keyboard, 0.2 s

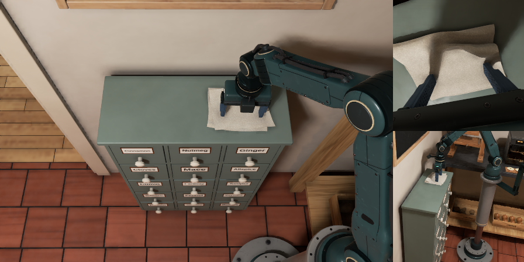R 132 838 450, 0 100 0, 100 0 -2, 92. Camera 1792, 1 91 42, 100 -1 0

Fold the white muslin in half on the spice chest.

> d1 r14
